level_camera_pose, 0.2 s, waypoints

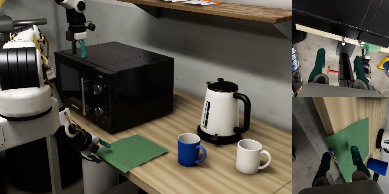R -167 679 1178, 54 70 46, 54 -71 45, 51. L -273 367 1433, 0 100 0, 64 0 -77, 72. Camera 1552, 0 36 93, 100 0 0
R458670545554570546554429545051 L432592608500600500564500423072

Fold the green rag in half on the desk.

R458670545554570546554429545011
